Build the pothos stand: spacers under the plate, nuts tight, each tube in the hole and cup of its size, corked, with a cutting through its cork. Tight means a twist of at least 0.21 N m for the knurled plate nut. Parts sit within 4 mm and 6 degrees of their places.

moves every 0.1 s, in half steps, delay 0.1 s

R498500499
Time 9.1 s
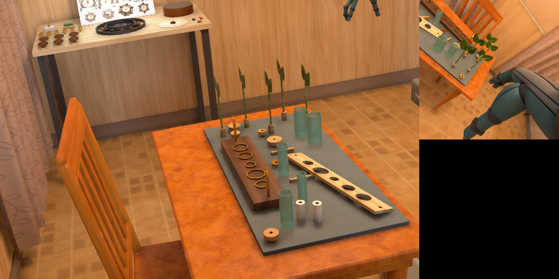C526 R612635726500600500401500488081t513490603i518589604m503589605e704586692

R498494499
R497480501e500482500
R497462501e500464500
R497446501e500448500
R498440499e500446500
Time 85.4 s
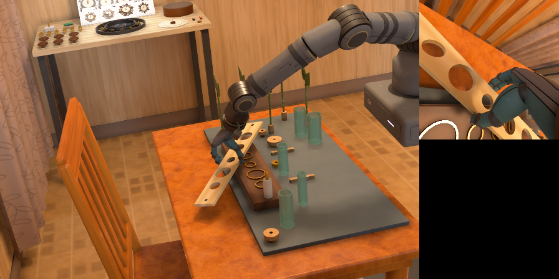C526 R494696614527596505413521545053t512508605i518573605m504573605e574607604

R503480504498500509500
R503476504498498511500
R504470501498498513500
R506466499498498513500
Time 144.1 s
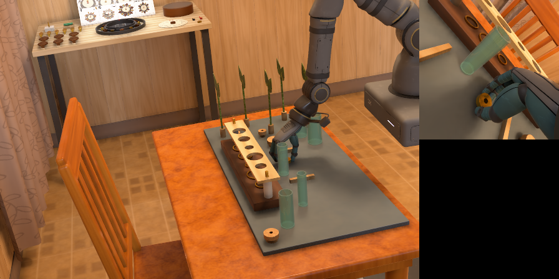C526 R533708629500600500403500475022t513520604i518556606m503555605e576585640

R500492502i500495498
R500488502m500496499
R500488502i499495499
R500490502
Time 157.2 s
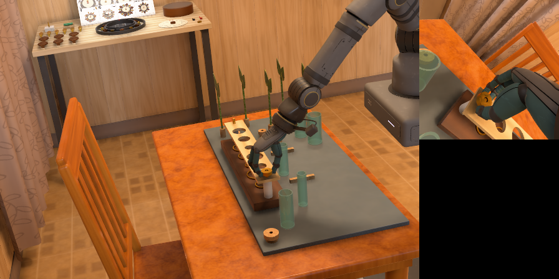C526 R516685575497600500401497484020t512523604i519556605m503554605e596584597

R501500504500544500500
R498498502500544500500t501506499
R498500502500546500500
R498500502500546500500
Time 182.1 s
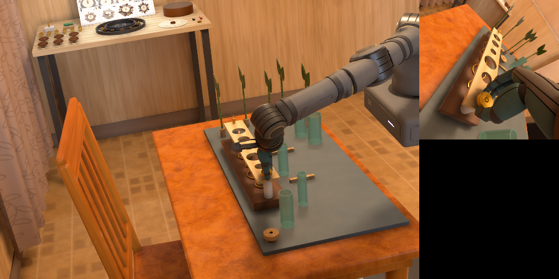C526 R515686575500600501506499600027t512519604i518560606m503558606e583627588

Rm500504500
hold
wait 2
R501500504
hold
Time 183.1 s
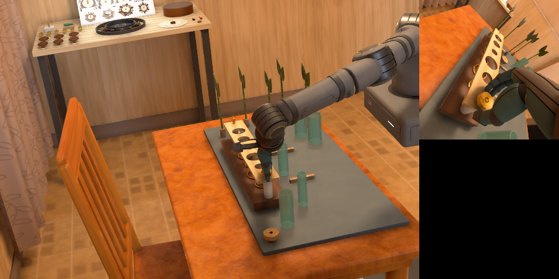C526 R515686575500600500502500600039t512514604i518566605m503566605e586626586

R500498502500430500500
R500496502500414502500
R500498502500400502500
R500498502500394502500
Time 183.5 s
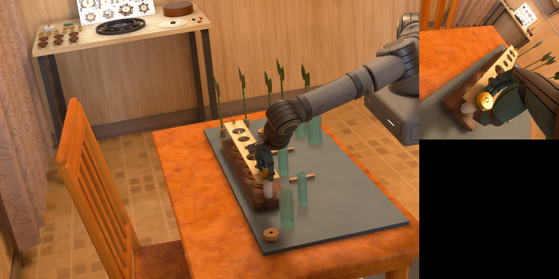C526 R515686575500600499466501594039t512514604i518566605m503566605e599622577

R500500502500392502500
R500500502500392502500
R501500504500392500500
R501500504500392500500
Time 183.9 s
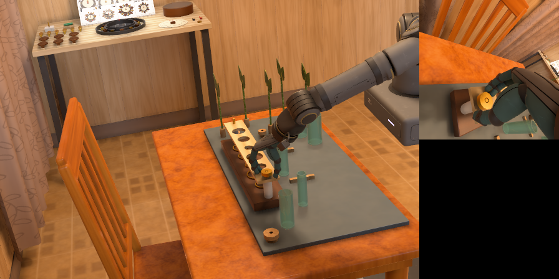C526 R515686575500600499417500555039t512514604i518566605m503566605e611610575

R501500504500398500500
R500500502500404500500
R500500500500410500500
R498498498498412500500t500499500
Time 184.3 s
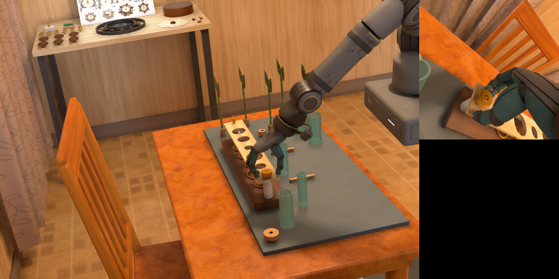C526 R516686576501600500400501497039t512514604i517566605m503565605e600588590

R497498496498414500500i500499501m501502501
R495498497498412498500
R496498499498408498500t500500501
R495498503498404498500i501499500
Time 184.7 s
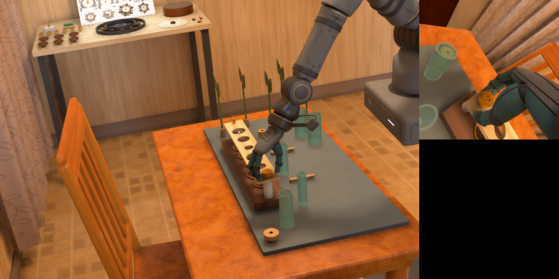C526 R516686575500600501415500447041t513513604i517566606m504566605e583581617

R493498506496398499500
R491496506496394499500
R489496506498392498500t496502500i500498500m500499500
R491498508498392498500t495507499i500496499m500498499
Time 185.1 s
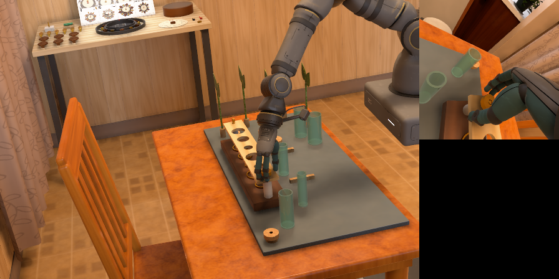C526 R517686574500600501460501409044t518509605i518565606m504566606e571593643

R493504507500394498500t495510498i499495499m500496499
R495506507500404498500t495502499i500502500m499500500
R495508505500416498500t494499500
R497508505499436496500t492497500m500502500
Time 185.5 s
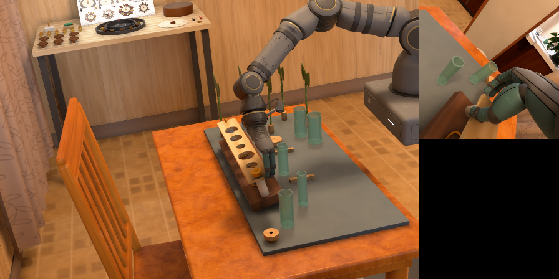C526 R516684575499600500521500402035t520515604i518561605m504564605e564609645

R497508505499454496500t491498500i500502500
R499508506502472498500t490498500
Rt491498500
hold
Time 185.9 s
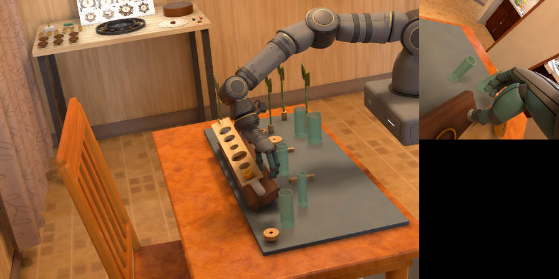C526 R515685575500600499551500414039t514514604i518565605m504566605e562616638

hold
hold
hold
Rt499503500i500497500m500498500
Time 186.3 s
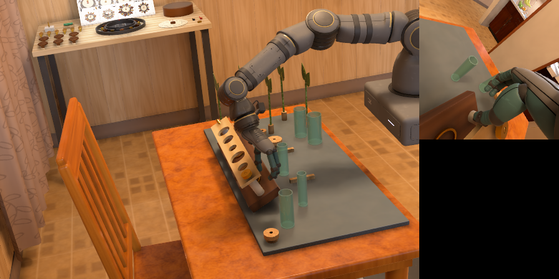C526 R515685575499600500553500415040t511513604i518566605m504566605e562617637

Rt501505500i500495500m500495500
Rt502505500i500495500
Rt500505500i500495500m500496500
Rt499504500i500495500m500496500
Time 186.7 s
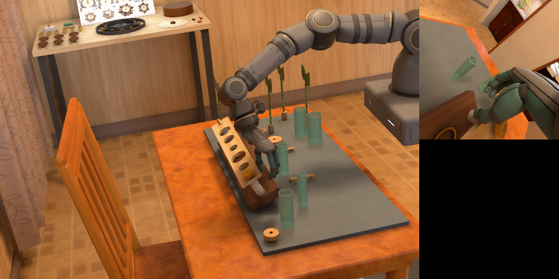C526 R515685575499600500553500415032t514517605i518561605m504562605e562617637

Rt498504500i500495500m500496500
Rt498504500i500495500m500496500
Rt498504500i500495500m500496500
Rt498504500i500495500m500496500
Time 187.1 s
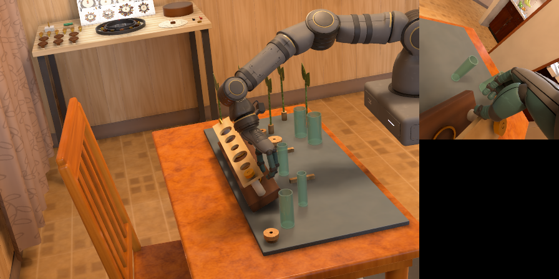C526 R515685575499600500553500415021t515522605i518555605m504557605e562617637

Rt497504500i500495500m500496500
Rt497505500i500495500m500496500
Rt497505500i500495500m500496500
Rt497505500i500494500m500495500
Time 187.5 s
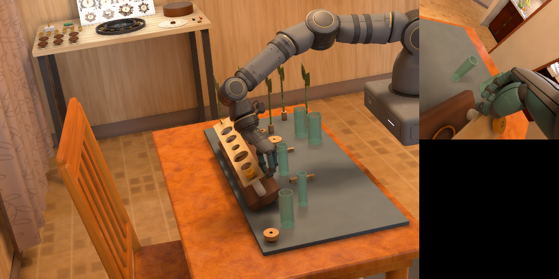C526 R515685575499600500553500415011t515527605i518549606m504552605e562617637

R500504502500506498500t498505500i500494500m500495500
R500504502500512498500t498505500m500495500
R501504504502522498500t498505499m500494499
R499502504502534498500m500494499
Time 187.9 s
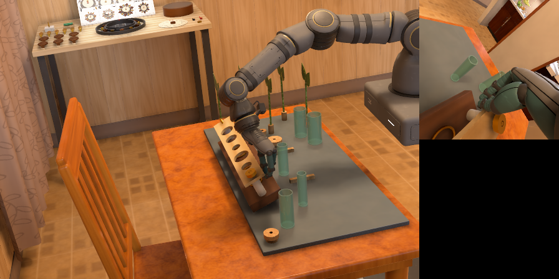C526 R515685575499600499551500414000t514533605i518544606m504548606e562616638

R499502504502548498500t499504499i499496499m500498499
R499502504500558498500t500508497i499492497m500498498
R499500504500566500500t501512496i499489496m500496498
R500500502500570500500
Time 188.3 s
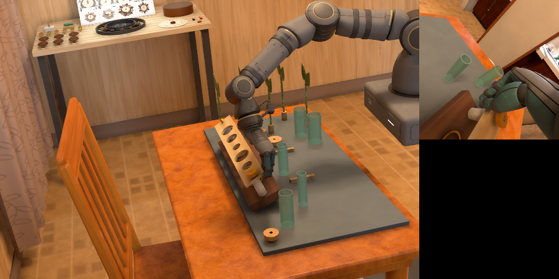C526 R516686575500600500529500404000t513535605i518543606m504546606e563611644

R499498504500574500500i499492497m500496498
R499498504498574498500m500495498
R497498507498574500500i498491496
R497500507500574500500t503510496
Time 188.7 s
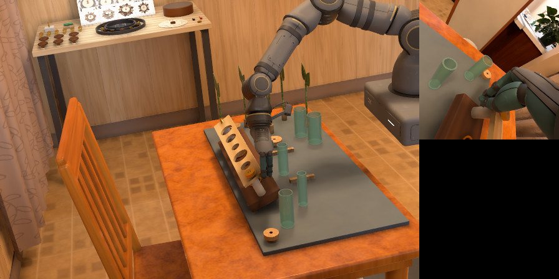C526 R516686574500600500487500401000t511538604i518542605m504547606e567601647

R500500508500574500500
R501500504500574498500i500492497
R500500502500572500500
R500498502500572500500
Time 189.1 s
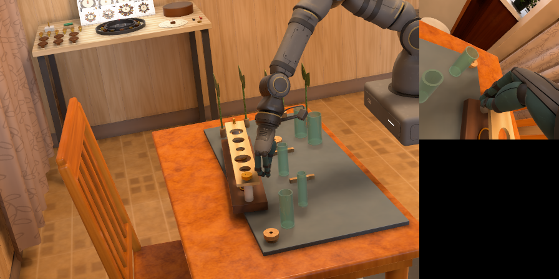C526 R516686575500600500446500416000t511537604i517542605m504544605e572590640

R500498502500572500500
R498498502500572500500
R498498502502572500500
R498498500502572502500
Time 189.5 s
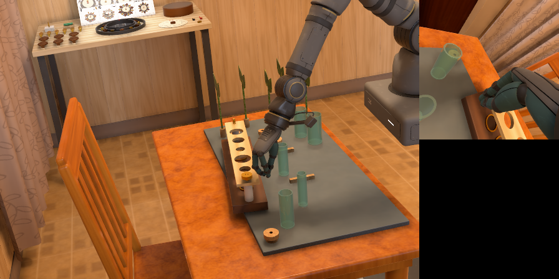C526 R516686575501600499416500446000t511538604i518542605m504544605e581582621

R498498500502574502500
R498496500502572502500
R498494500502572502500
R498494498502572502500
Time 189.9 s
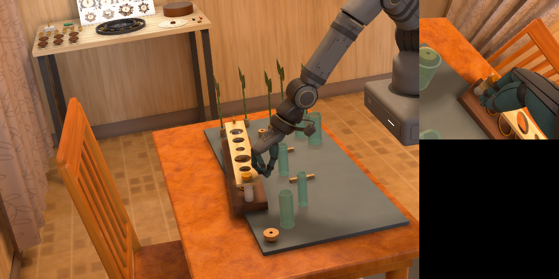C526 R516686576501600499401501487000t511538604i518542605m504544605e595585596

R500496498502572502500
R499498496502572502500
R500500498502572502500
R500500500502572502500
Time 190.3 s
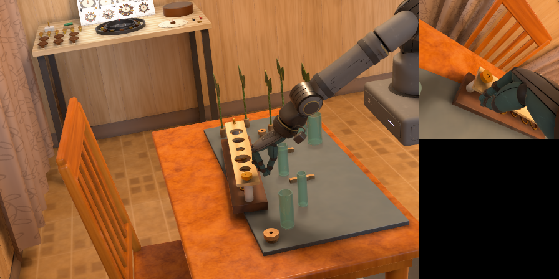C526 R515685575500600499404501529000t511538604i518542605m504544605e609600579

R500500502502572500500
R500500502502572500500
R498500502500572500500
R498500502500572500500
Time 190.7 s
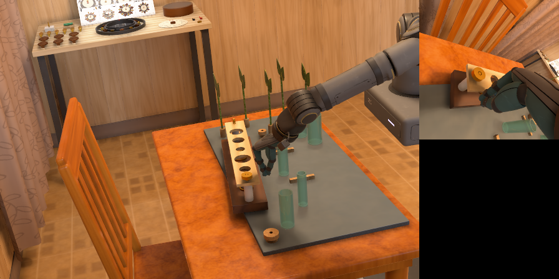C526 R516685575500600500425500567000t511538604i518542605m504544605e610614574

R500500502500572500500
R500500502500570500500
R500502502500568500500
R498502502500566500500
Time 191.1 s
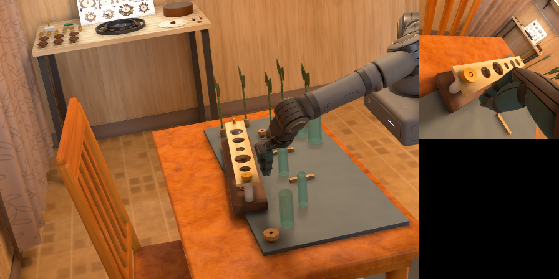C526 R516685575499600500460500592000t511538604i518542605m504544605e601621576

R499500504500558498500
R501500504500548498500
R500498502500534498500
R502498502500522500500
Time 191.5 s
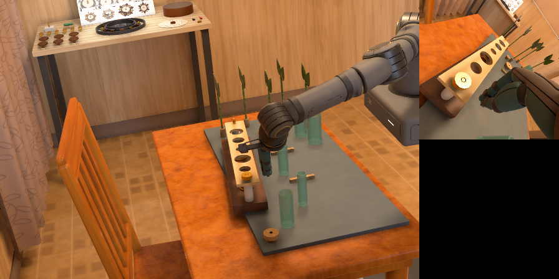C526 R515686575500600501495499600000t511538604i518542605m504544605e589625583

R500498502500512500500
hold
hold
hold
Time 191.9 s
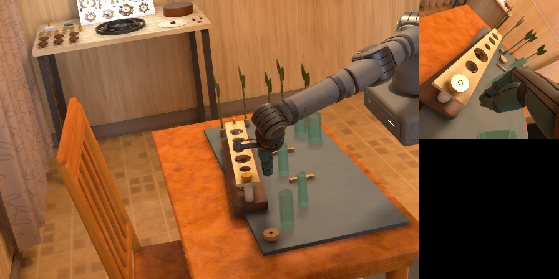C526 R516686575500600501506499600000t511538604i518542605m504544605e584627587

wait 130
R498494502
R498490502
R498484502
R500478502
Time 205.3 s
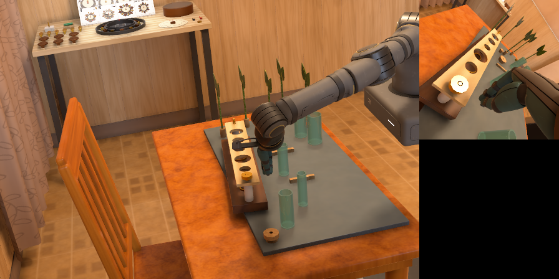C526 R516685575500600501506499600000t511538604i518542605m504544605e584627587

R498470502498498500500
R498466502498492500500e514486489
R495468505500486500500e521486483
R493474507500478500500
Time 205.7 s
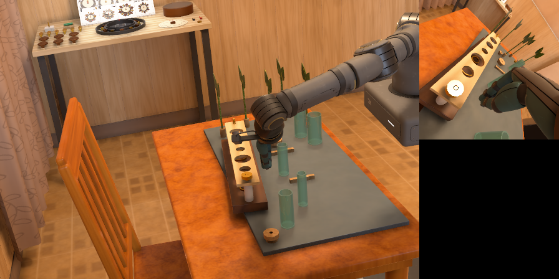C526 R515680575500600500503500600000t511538604i518542605m504544605e586624586

R489480508500470500500
R488490511500464500500
R488494513500460500500
R489498515500456500500
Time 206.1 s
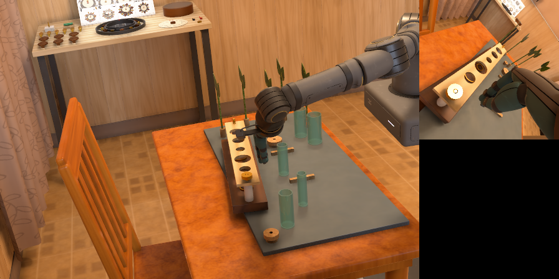C526 R513677576500600500485500599000t511538604i518542605m504544605e591621582

R489500517500456500500
R489500517500456500500
R489498515500456500500
R489498515500456502500
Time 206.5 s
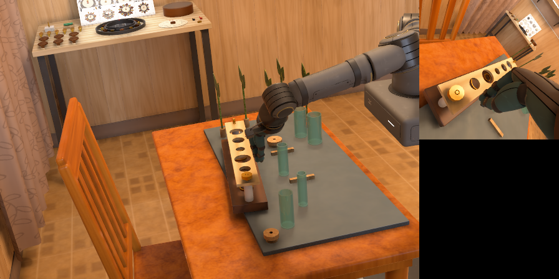C526 R512677579500600500460500592000t511538604i518542605m504544605e598618578

R489498515500456502500
R489498515500456502500
R487498515500456500500
R487498515500456500500
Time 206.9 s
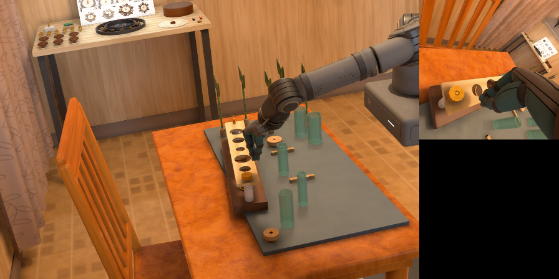C526 R510677581500600500437500578000t511538604i518542605m504544605e603613577

R487500515500456500500e509472504
R487500515500454500500
R487500515500456500500
R487500515500456500500
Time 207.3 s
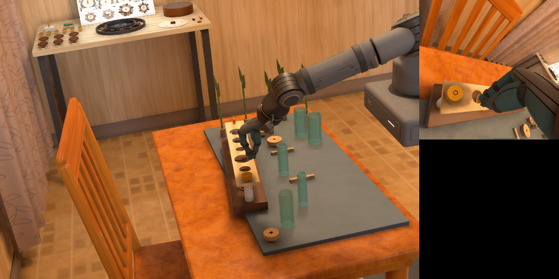C526 R507677583500600500418500558000t511538604i518542605m504544605e605608578

R487500515500456502500
R487500515500456500500
R487500515498456500500
R487498515498458500500
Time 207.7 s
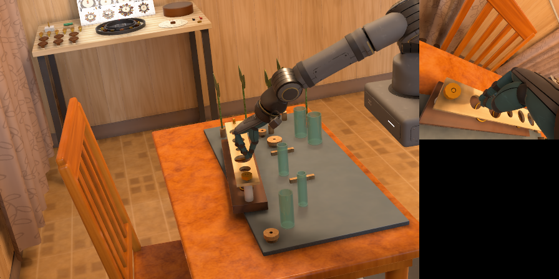C526 R505677585500600500406500535000t511538604i518542605m504544605e603600581

R488498513498464500500
R490496512500470500500
R494498509500478500500
R495498507500486500500
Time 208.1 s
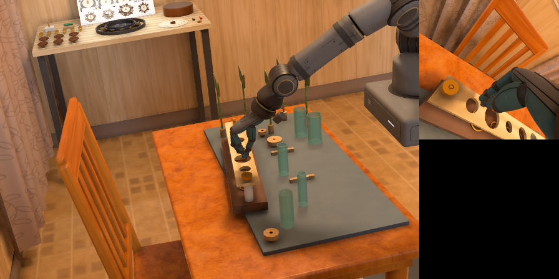C526 R503677587500600500401500514000t511538604i518542605m504544605e598591589

hold
hold
hold
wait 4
Rt503508497i499494498
